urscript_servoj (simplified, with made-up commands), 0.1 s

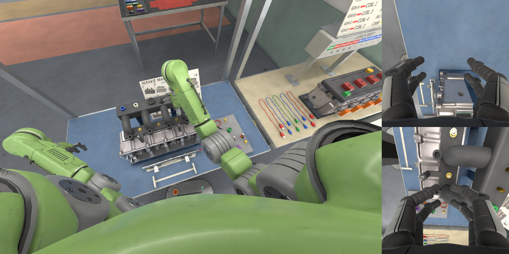R joints -25 2 58 59 105 165 113, 497 -6 323, 1 0 -100, 96 28 1, 20, tips 18 -18 147, 18 18 146, -18 18 146, -18 -18 146. L joints 52 -16 64 58 129 137 -93, 335 518 237, 0 -1 -100, 98 18 0, 84, tips 18 50 146, 18 -50 147, -18 -50 147, -18 50 147. Torso joints 814. Base. Camera 96 -6 921, 45 -7 -89, -14 -99 0
right: servoj([-0.4298, 0.0307, 1.0174, 1.0281, 1.8254, 2.8799, 1.9772])
right: rq_move(215)
right: set_thumb([0.018, -0.018, 0.147])
right: set_index([0.018, 0.018, 0.146])
right: set_middle([-0.018, 0.018, 0.146])
right: set_ring([-0.018, -0.018, 0.146])
left: servoj([0.9032, -0.2712, 1.1241, 1.0148, 2.2477, 2.3851, -1.6151])
left: rq_move(85)
left: set_thumb([0.018, 0.050, 0.146])
left: set_index([0.018, -0.050, 0.147])
left: set_middle([-0.018, -0.050, 0.147])
left: set_ring([-0.018, 0.050, 0.147])
set_torso([0.814])
set_base([0.000, 0.000, 0.0000])

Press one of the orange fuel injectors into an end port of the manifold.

right: servoj([-0.3451, -0.1297, 1.1511, 1.0309, 1.8667, 2.8330, 1.7435])
left: servoj([0.9016, -0.2702, 1.1230, 1.0149, 2.2476, 2.3841, -1.6131])
left: rq_move(84)
